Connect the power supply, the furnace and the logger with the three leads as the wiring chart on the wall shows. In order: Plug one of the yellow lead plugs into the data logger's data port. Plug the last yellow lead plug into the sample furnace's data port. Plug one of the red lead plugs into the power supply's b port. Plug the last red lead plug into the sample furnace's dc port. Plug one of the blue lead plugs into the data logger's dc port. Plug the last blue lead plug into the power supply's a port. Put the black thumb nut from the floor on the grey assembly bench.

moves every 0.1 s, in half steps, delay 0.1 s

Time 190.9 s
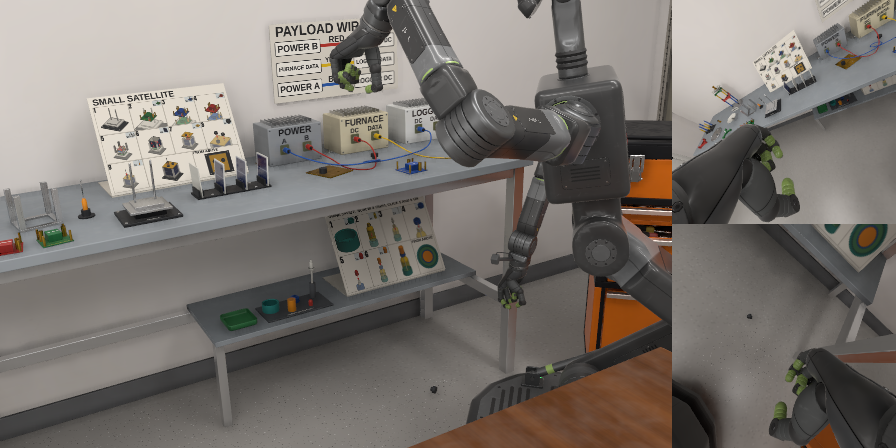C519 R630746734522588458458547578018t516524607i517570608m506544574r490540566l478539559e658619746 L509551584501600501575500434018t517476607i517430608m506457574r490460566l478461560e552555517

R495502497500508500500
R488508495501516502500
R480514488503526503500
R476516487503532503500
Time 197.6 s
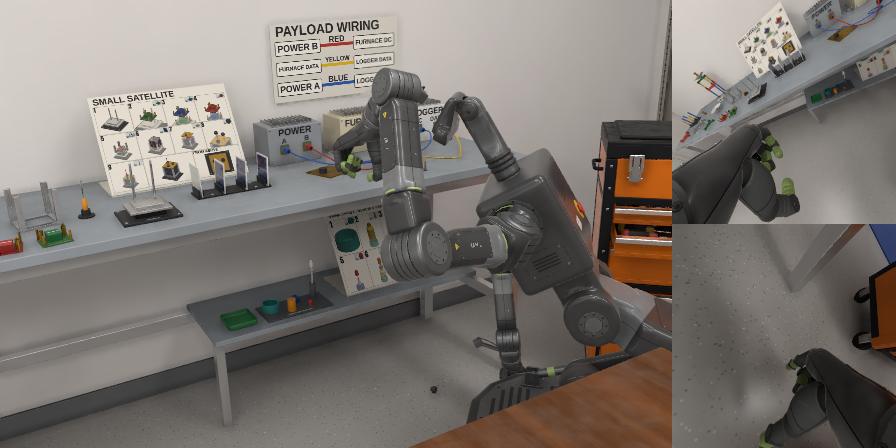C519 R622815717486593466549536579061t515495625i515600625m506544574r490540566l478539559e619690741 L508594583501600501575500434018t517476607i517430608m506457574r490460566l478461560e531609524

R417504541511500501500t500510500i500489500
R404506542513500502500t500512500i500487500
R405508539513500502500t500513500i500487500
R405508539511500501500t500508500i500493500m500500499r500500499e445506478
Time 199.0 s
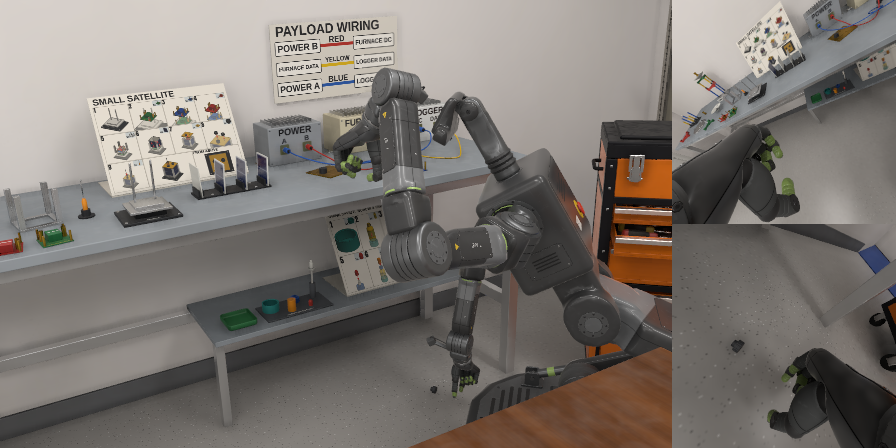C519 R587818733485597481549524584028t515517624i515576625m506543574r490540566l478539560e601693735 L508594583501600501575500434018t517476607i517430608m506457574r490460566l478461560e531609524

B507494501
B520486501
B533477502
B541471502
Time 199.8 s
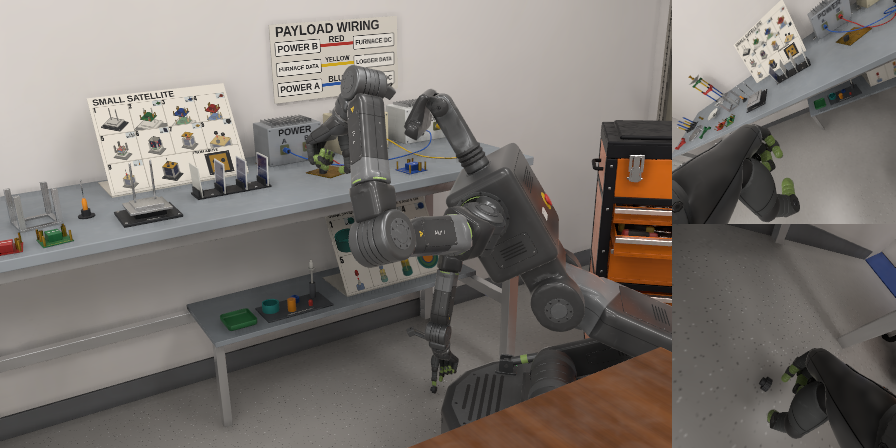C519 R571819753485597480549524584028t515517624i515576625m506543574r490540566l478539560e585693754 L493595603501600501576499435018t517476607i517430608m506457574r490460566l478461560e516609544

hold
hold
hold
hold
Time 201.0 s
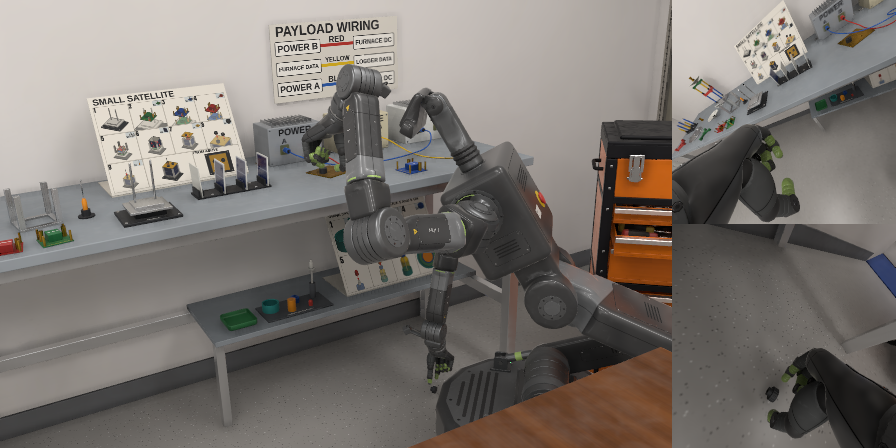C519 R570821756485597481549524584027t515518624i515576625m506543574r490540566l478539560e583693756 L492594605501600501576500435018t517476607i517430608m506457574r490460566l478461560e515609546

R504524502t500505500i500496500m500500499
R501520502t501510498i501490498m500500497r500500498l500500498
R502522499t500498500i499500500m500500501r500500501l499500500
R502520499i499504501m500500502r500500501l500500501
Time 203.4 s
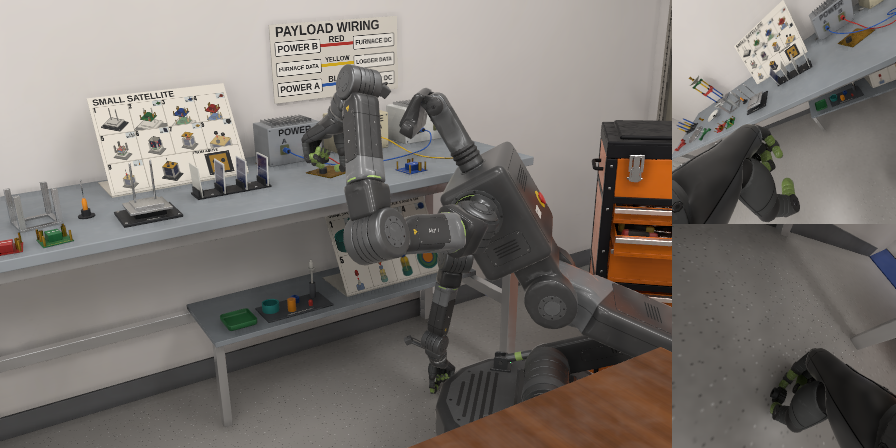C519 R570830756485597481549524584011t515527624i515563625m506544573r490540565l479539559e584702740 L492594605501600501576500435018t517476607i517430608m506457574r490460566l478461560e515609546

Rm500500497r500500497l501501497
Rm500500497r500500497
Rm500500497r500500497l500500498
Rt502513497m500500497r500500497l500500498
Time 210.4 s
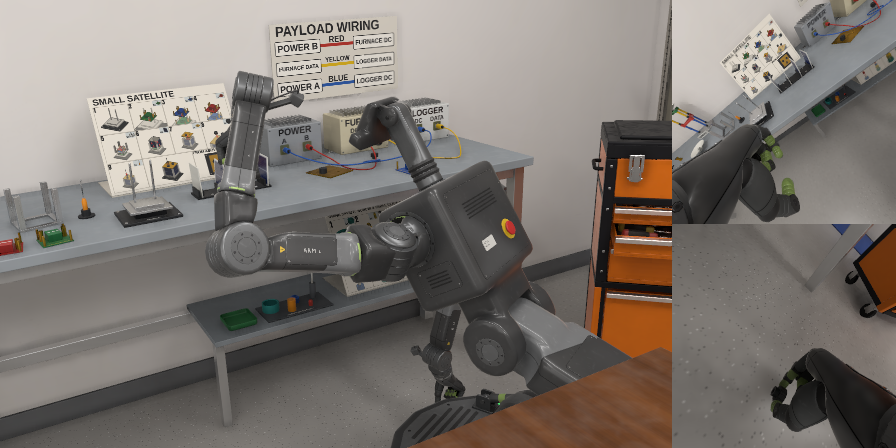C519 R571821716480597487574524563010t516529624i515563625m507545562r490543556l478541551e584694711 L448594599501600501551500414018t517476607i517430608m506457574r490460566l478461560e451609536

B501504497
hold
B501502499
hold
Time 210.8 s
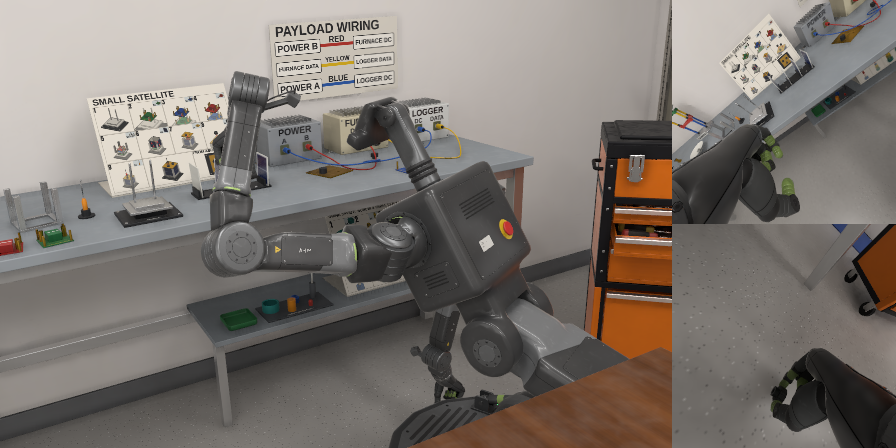C519 R571821715479597487574524563010t516529624i515563625m507545562r490543556l478541551e583694710 L447594599501600501550500413018t517476607i517430608m506457574r490460566l478461560e449609536

hold
hold
hold
hold
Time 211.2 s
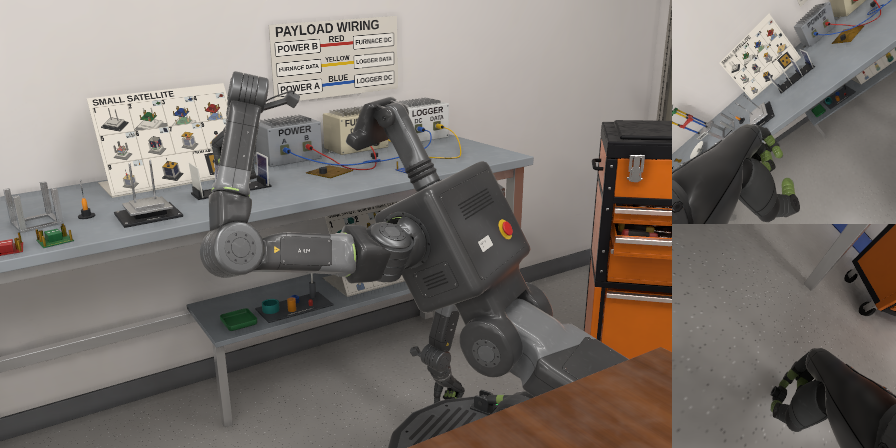C519 R571821715479597487574524563010t516529624i515563625m507545562r490543556l478541551e583694710 L447594599501600501550500413018t517476607i517430608m506457574r490460566l478461560e449609536

hold
Rt500512496i502488496
hold
hold
hold
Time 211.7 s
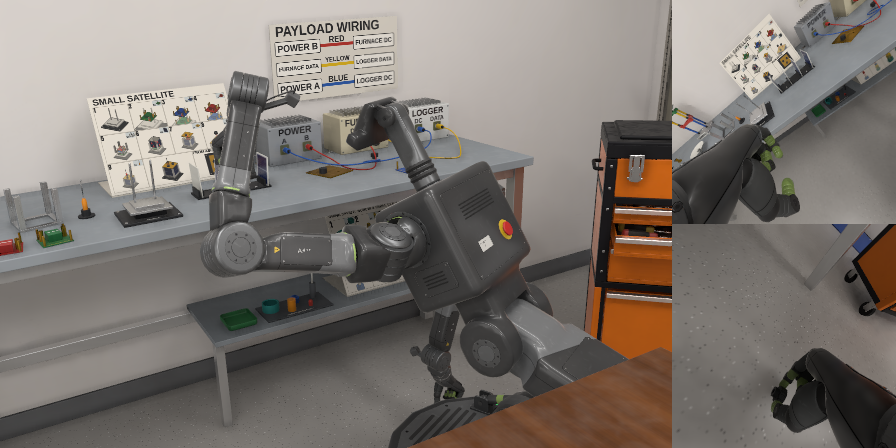C519 R571821715479597487574524563010t515529624i515563625m507545562r490543556l478541551e583694710 L447594599501600501550500413018t517476607i517430608m506457574r490460566l478461560e449609536

hold
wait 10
R512482498502504496500
R523464496502508493500
R537442495504514489500
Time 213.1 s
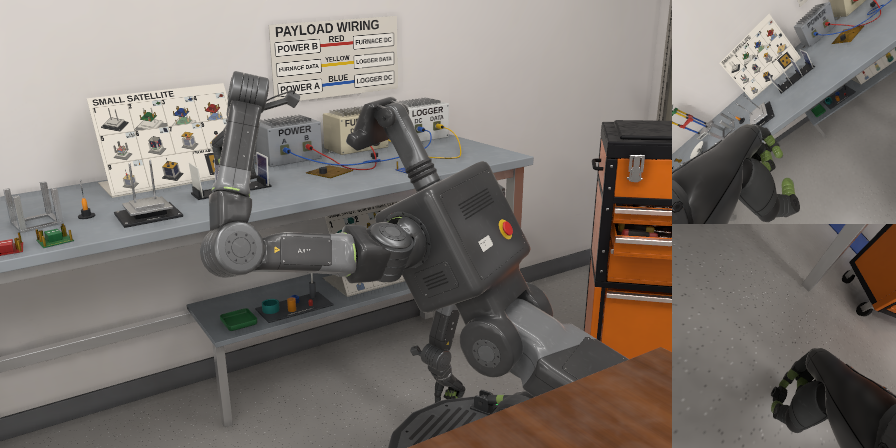C519 R572819715481597488576522561010t515529624i515563625m507545562r490543556l478541551e583694711 L447594599501600501550500413018t517476607i517430608m506457574r490460566l478461560e449609536

R546430492507518486500
R554422493507520484500t502513497i502489497
R554420496507522484500
R553422497507520484500
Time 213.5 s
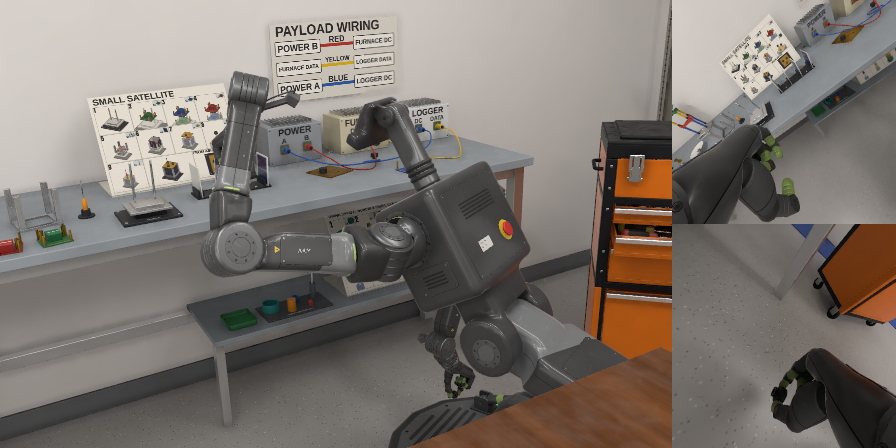C519 R582805714489599494584512552010t515529624i516563625m507545562r490543556l478541551e590686720 L447594599501600501550500413018t517476607i517430608m506457574r490460566l478461560e449609536

R549428495507518484500
R539444496505514488500
R526462496502512490500
R512482498
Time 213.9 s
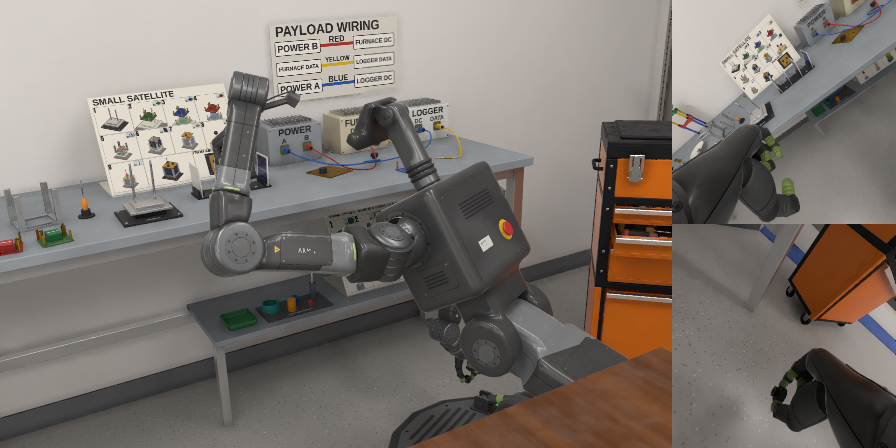C519 R591792713499600499590502543010t516529624i516564625m507545562r490543556l478541551e596678726 L447594599501600501550500413018t517476607i517430608m506457574r490460566l478461560e449609536

hold
R502498499
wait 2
R497494500 L503492497
R493484501501500502500e502488493 L505480496501500502500e506484495
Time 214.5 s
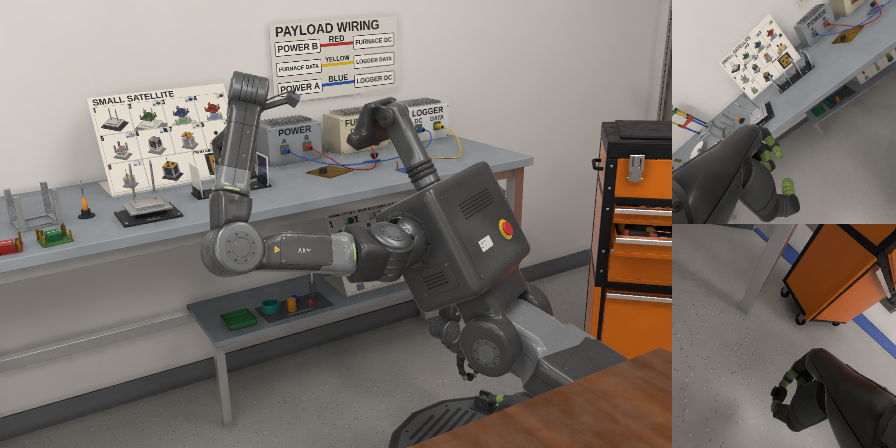C519 R592791713500600499591500541010t516529624i516564625m507545562r490543556l478541551e597677727 L447594599501600501550500413018t517476607i517430608m506457574r490460566l478461560e449609536

R491470502e508472485 L507466496e511468491
R495456504503500503500e513456476 L510452494e513456491
R498448501e516450473 L507446496501500502500e512452498
R498440501e517444477 L503438497e510446505
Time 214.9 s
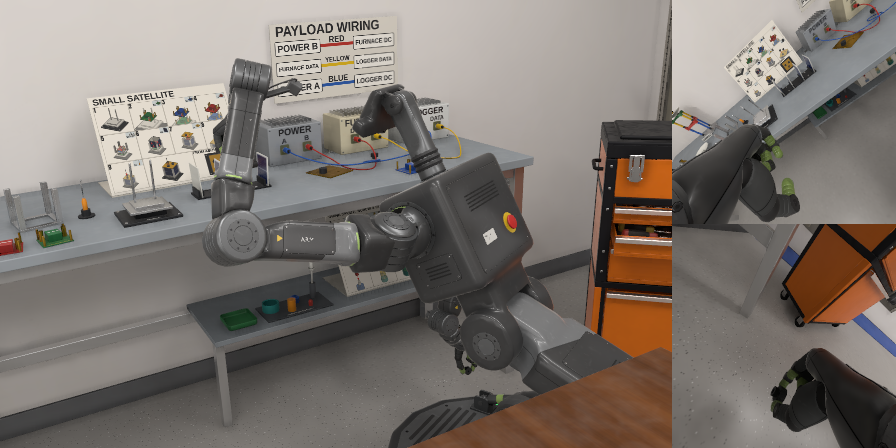C519 R590784714499600500591501541010t516529624i516564625m507545562r490543556l478541551e599672725 L448587598500600502550501413018t517477607i517430608m506457574r490460566l478461560e450603535

R500442500e516446479 L502442499e510448505
R500448500e510448478 L502448499e513450500
R500452500e506452476 L503454500e513452494
R500454500e505452478 L503454500e513454494
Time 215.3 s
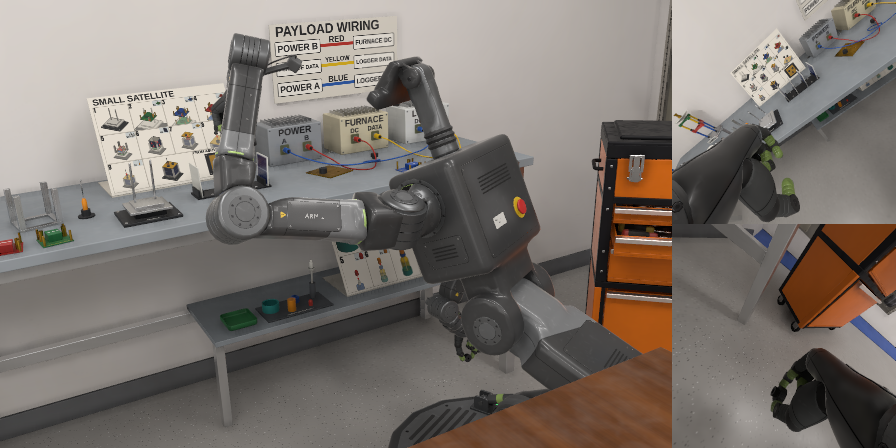C519 R590773714499600500591501541010t516529624i516564625m507545562r490543556l478541551e602661720 L448576598500600502550502413018t517476607i517430608m506457574r490460566l478461560e453593535

R504456499e503454476 L500456500e513456494
R502456499e503454476 L500456500e515454493
R502456499e503454476 L500456500e513454494
R502456499e503454476 L500456500e513454497
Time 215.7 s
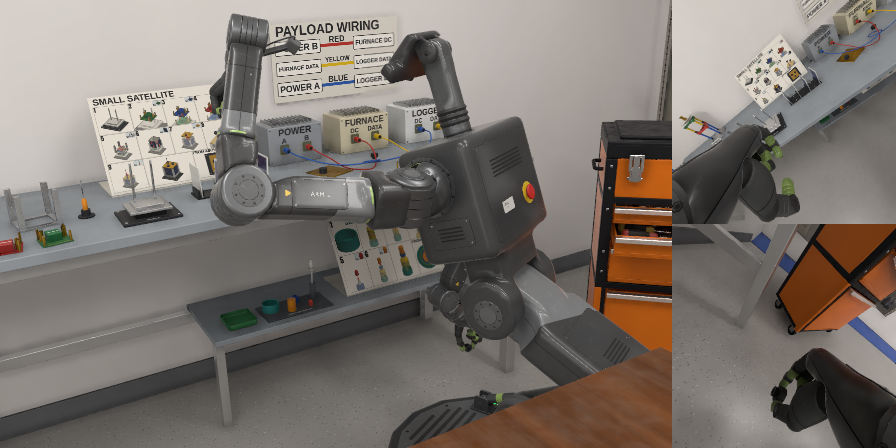C519 R590765714499600500591501541010t516529624i516564625m507545562r490543556l478541551e603651716 L448567598500600502550502413018t517476607i517430608m506457574r490460566l478461560e456583534

R502454499e503452476 L498454501e512454498
R503452497e503454476 L501454502e513452497
R506452498e505454478 L501454502e513454500
R505454496499500498500e502454477 L498456501e511454501
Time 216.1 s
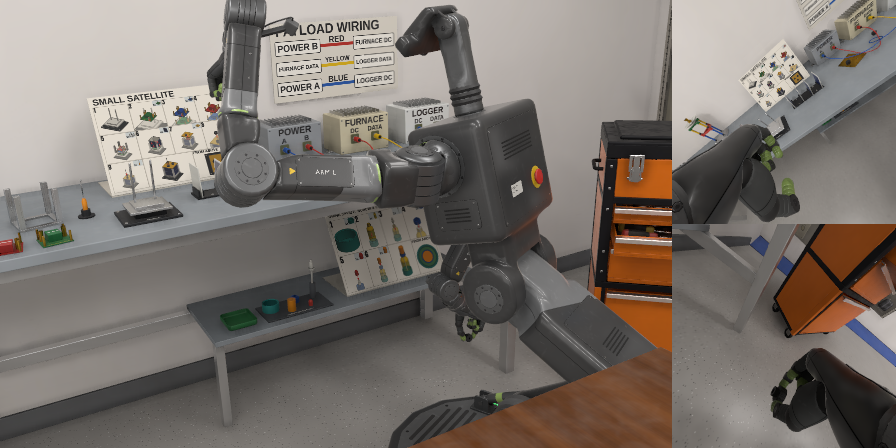C519 R590756714499600500591501541010t516529624i516564625m507545562r490543556l478541551e604641711 L448558598500600502550502413018t517476607i517430608m506457574r490460566l478461560e458574533

R505458496e501458476 L497460503499500498500e510458502
R503466497e498464473 L497468503e510464499
R505476496e498474473 L498478501e508476501
R505490496499500498500e499490483 L498490501e503492503
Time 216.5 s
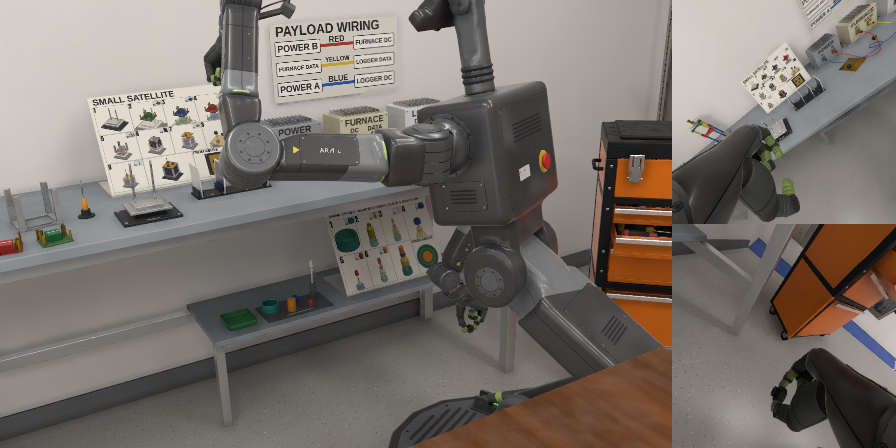C519 R591748714499600499591501541010t516529624i516564625m507545562r490543556l478541551e604633706 L447551599501600501550500413018t517476607i517430608m506457574r490460566l478461560e460566533

Rt503513497 Le498502507
hold
L503494500500500500500
hold
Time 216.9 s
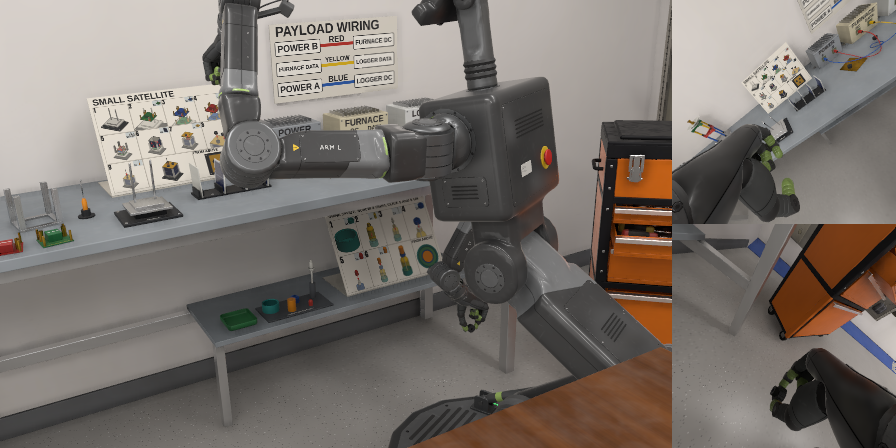C519 R591748713500600499591500541010t517530624i516564625m507545562r490543556l478541551e604632704 L446551599501600501550500413018t517476607i517430608m506457574r490460566l478461560e461565534

hold
Rt500512496 B502502497
B511507487
B523516471
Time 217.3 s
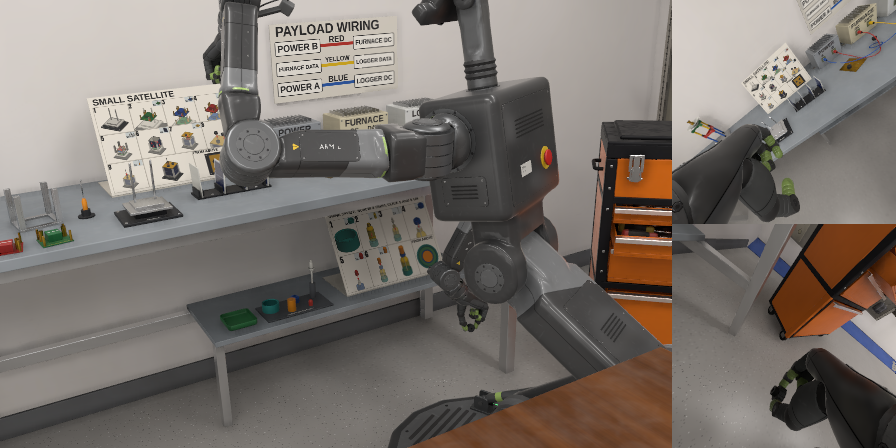C519 R592748713500600499592501540010t517530624i516564625m507545562r490543556l478541551e604632704 L447551600501600501549500413018t517477607i517430608m506457574r490460566l478461560e460565534

B535523456
R496498501 B545529445
B550532440
B550532439
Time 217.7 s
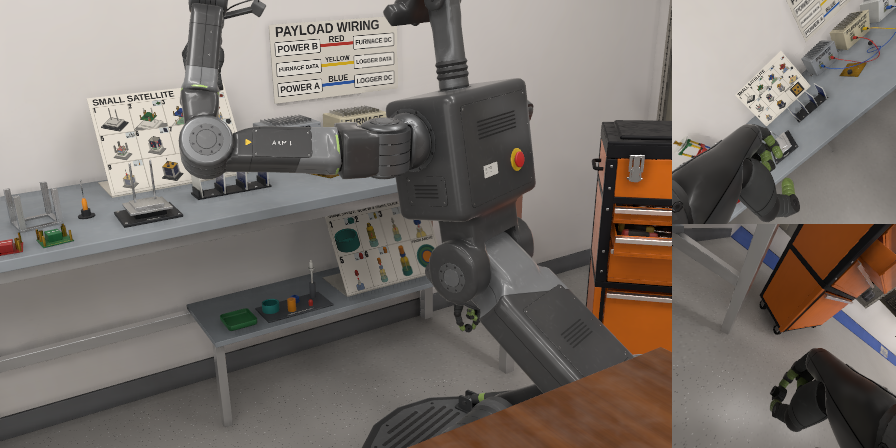C519 R589748712500600499596501528010t517530624i516564625m507545562r490543556l478541551e601632702 L430551619501600501537500407018t517477607i517430608m506457574r490460566l478461560e438565550

B545529445
B537524454
B526517467
B513509483
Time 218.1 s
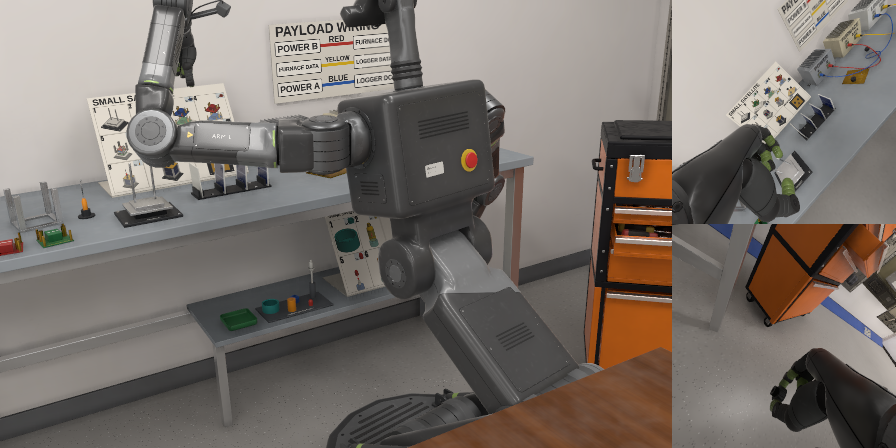C519 R585748712500600499599500513010t517530624i516564625m507545562r490543556l478541551e596632700 L413551645502600500523500403018t517476607i517430608m506457574r490460566l478461560e410565577

B504506494
B499510495
B499520491
Rt499512497 B499531485
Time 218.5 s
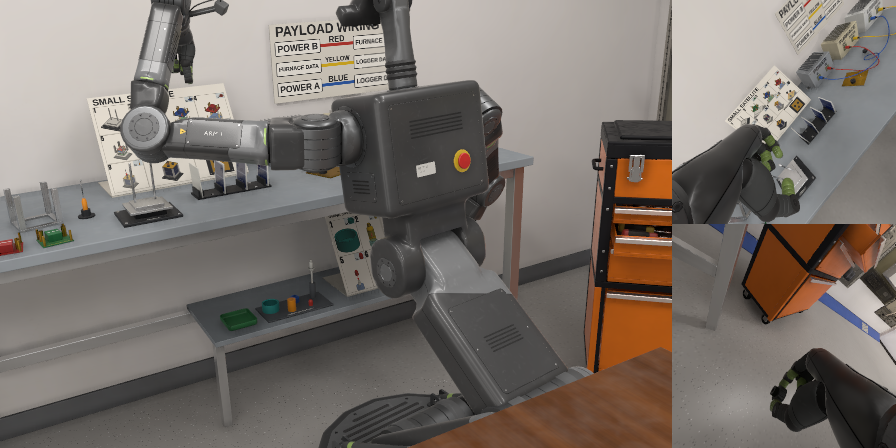C519 R585748710499600499599501510010t517530624i516564625m507545562r490543556l478541551e594631699 L412550647501600501520500402018t517477607i517430608m506457574r490460566l478461560e404565582

B500541481
B501549477
B501555474
L502498499 B500561470
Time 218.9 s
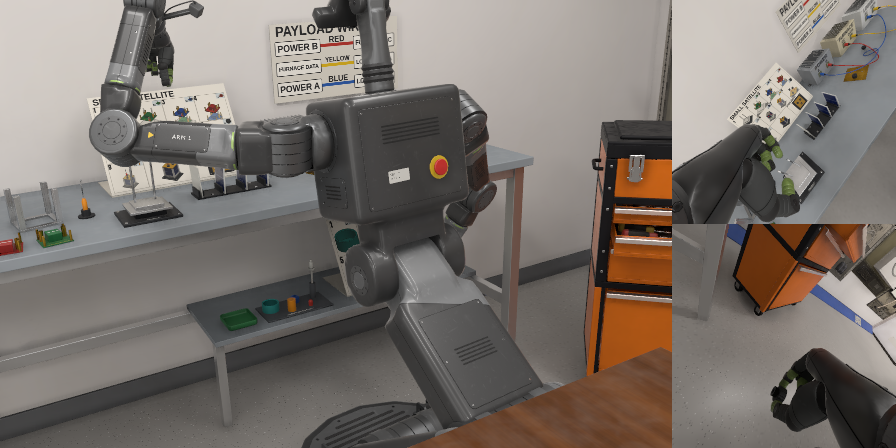C519 R576748698500600499600501504010t515529624i516564625m507545562r490543556l478541551e586632687 L399551645502600500514500401018t517476607i517430608m506457574r490460566l478461560e390565580

B500564469
B501568468
B501569467
B501568467
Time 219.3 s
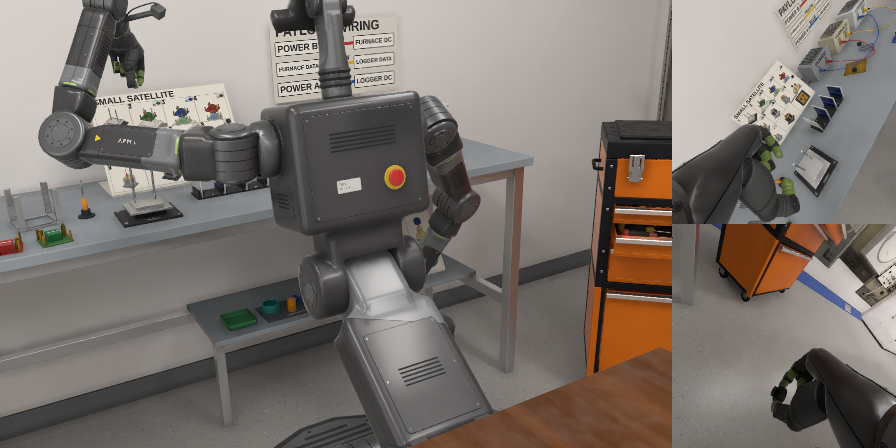C519 R562748679499600499600501495010t515529624i516564625m507545562r490543556l478541551e571632667 L381551642502600500505500400018t517477607i517430608m506457574r490460566l478461560e367565578

B501566468
B501562470
B501557472
B500551476
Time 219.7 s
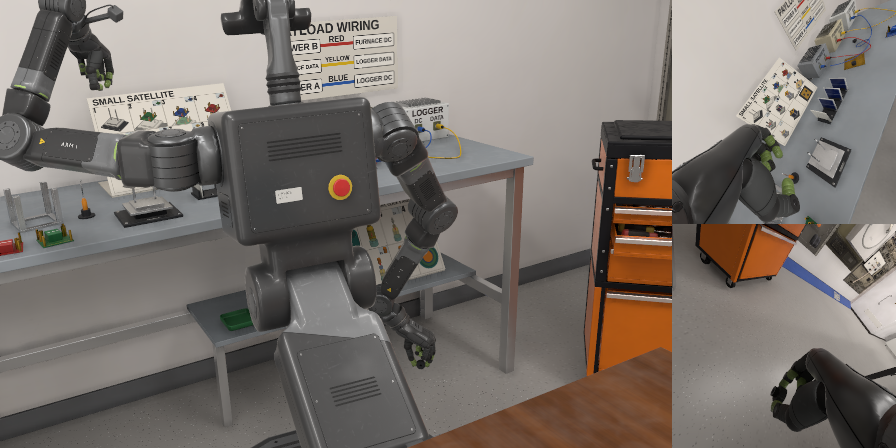C519 R546747661500600499599500486010t515529624i516564625m507545562r490543556l478541551e554632649 L362551642502600500496500400018t517476607i517430608m506457574r490460566l478461560e342565580

Rt502513497 B500544479
B500534483
B500525488
B500515493
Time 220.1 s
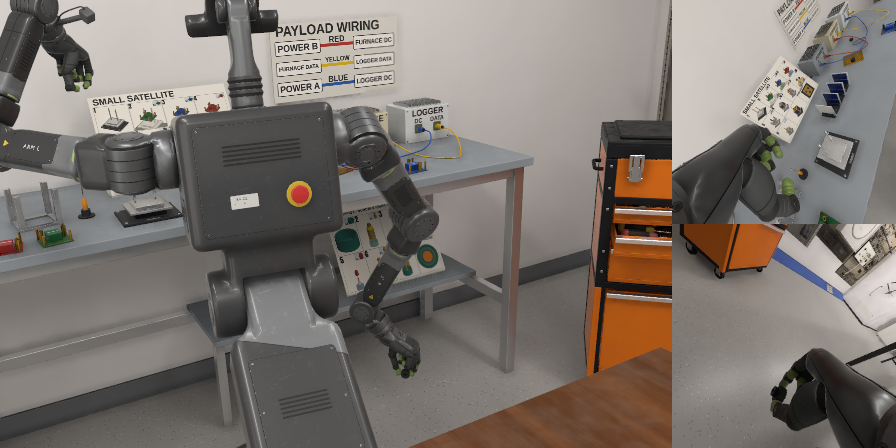C519 R535747651500600499598500480010t516530624i516564625m507545562r490543556l478541551e541632637 L351551642502600500490500400018t517477607i517430608m506457574r490460566l478461560e326565582

hold
hold
hold
hold
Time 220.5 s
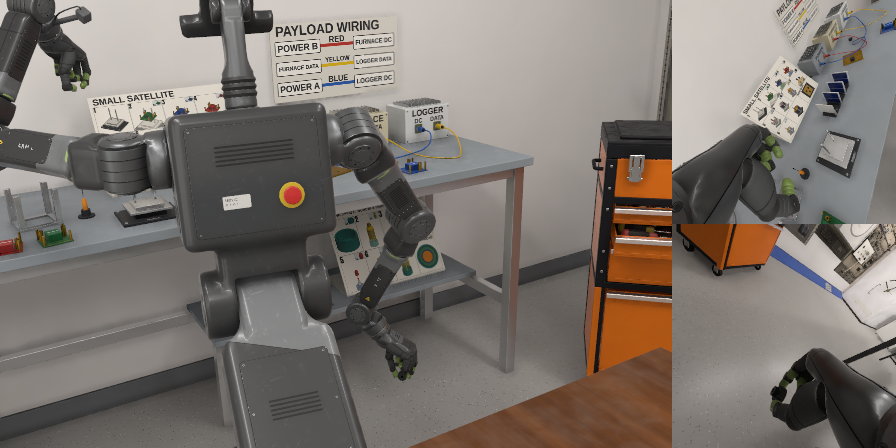C519 R534748650499600499598500479010t516530624i516564625m507545562r490543556l478541551e539632635 L350551643502600500489500401018t517476607i517430608m506457574r490460566l478461560e323565582

hold
R507494486497510503500 L500498497
R514488470491522505500
R525482452484536509500
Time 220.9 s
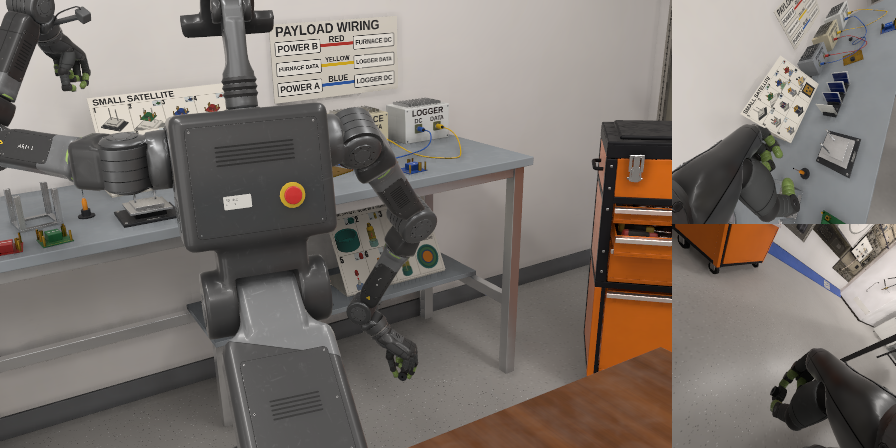C519 R534747648498600498597501475010t516530624i516564625m507545562r490543556l478541551e540631635 L349551643502600500489500401018t517477607i517430608m506457574r490460566l478461560e323565582

R526478441481544511500
R526474438480548514500
R520470443480548517500
R512466453480550517500
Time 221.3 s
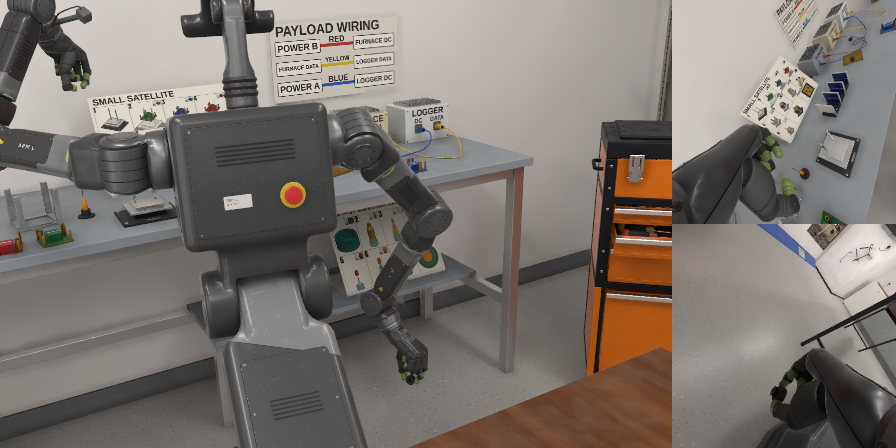C519 R539743637488598487585504448010t516530624i516564625m507545562r490543556l478541551e548627632 L350551643502600500489500401018t517476607i517430608m506457574r490460566l478461560e323565582

R505462462483550517500
R499456472484550519500
R499452480487550519500
R494446490490550522500
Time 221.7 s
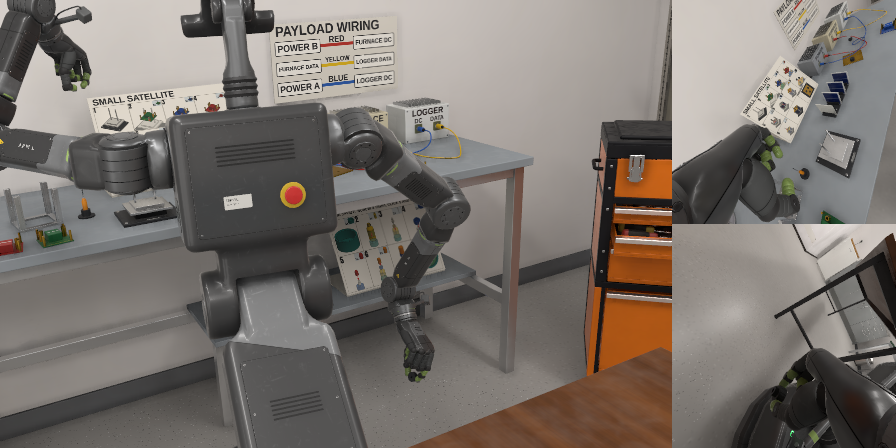C519 R539735630471594483562505422010t516530624i516564625m507545562r490543556l478541551e558621629 L350551643502600500489500401018t517476607i517430608m506457574r490460566l478461560e323565582

R492442496491550523500
R488436508492550525500
R486434517494550524500
R486426530497550524500
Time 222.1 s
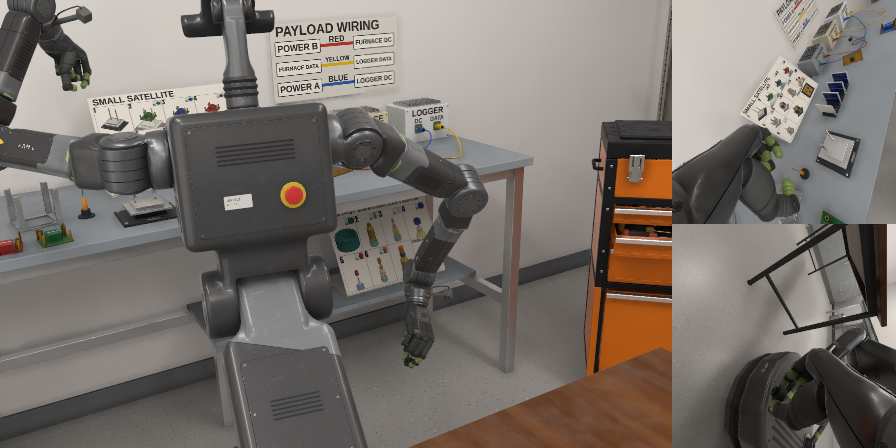C519 R536723630453588491531507405010t516530624i516564625m507545562r490543556l478541551e568613625 L350551642502600500489500401018t517477607i517430608m506457574r490460566l478461560e323565582

R485420541501550526500
R486412551502550527500
R487406559504548526500
R489396567505548527500
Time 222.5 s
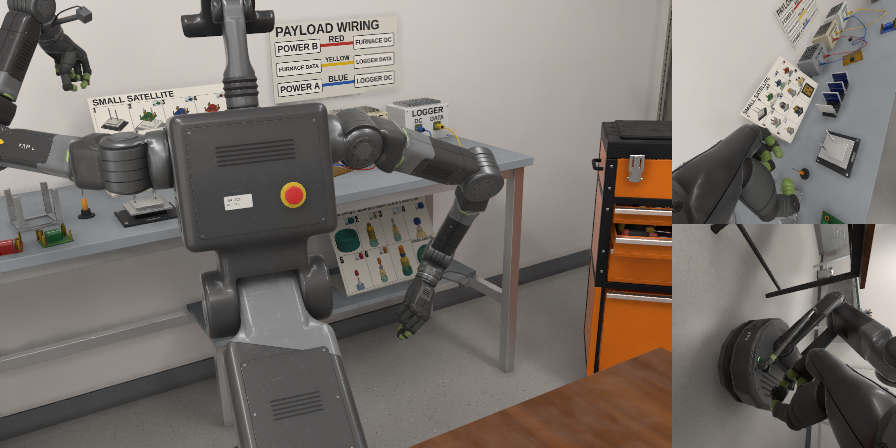C519 R533707639439579510495509401010t516530624i516564625m507545562r490543556l478541551e576602621 L350551642502600500489500401018t517477607i517430608m506457574r490460566l478461560e323565582

R491390573508546528500
R494388576510544528500
R494388579512540527500
R495386578512538527500
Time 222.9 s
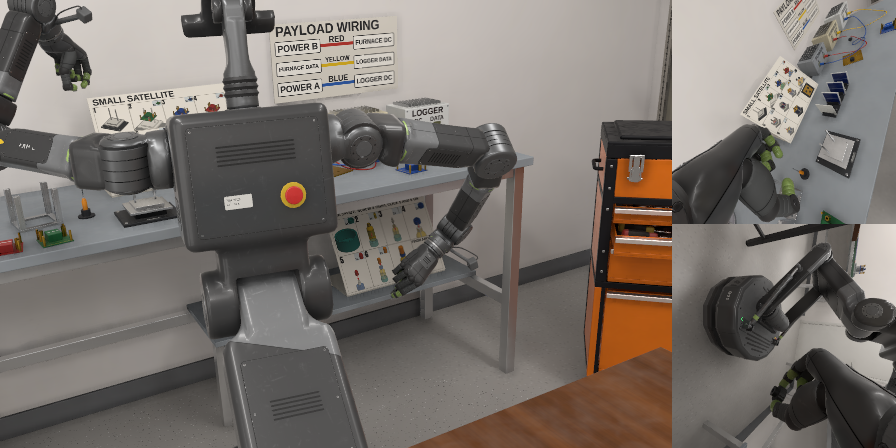C519 R531685655433566535463511408010t516530624i516564625m507545562r490543556l478541551e581589618 L350551642502600500489500401018t517476607i517430608m506457574r490460566l478461560e323565582

R495384578512538527500
R497382576512536524500
R498380578512532524500
R498378575514530522500
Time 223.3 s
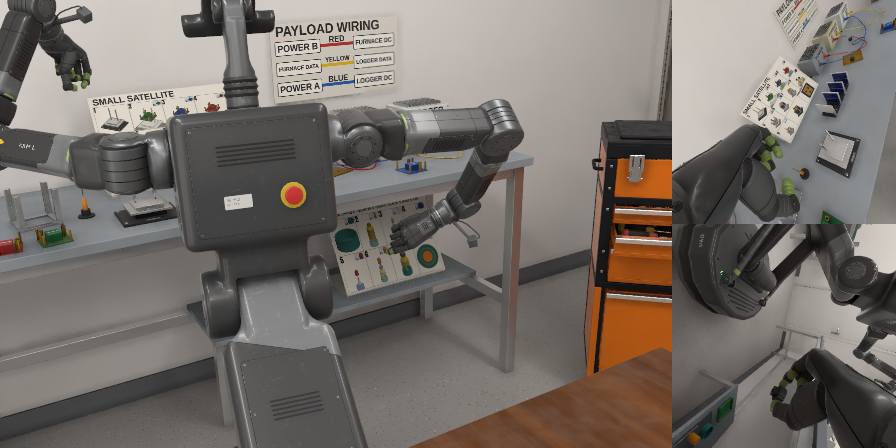C519 R531661672435551556439510421010t516530624i516564625m507545562r490543556l478541551e584575616 L350551643502600500489500401018t517476607i517430608m506457574r490460566l478461560e323565582

R497378571515530524500
R494378568514528522500
R489380564514526522500
R468388564512524521500e503478482
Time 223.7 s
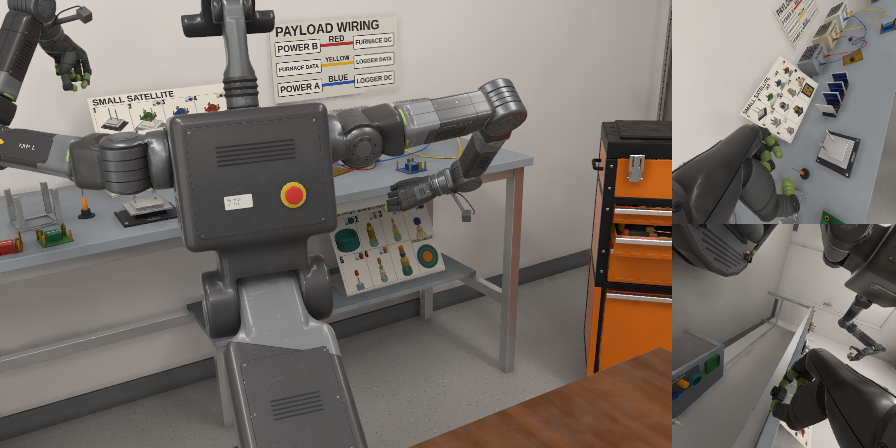C519 R531637687441536573424506435010t516530624i516564625m507545562r490543556l478541551e584564614 L350551643502600500489500401018t517476607i517430608m506457574r490460566l478461560e323565582

R440406559511522519500
R406436551508514512500t500513496
R380466541
R366486537
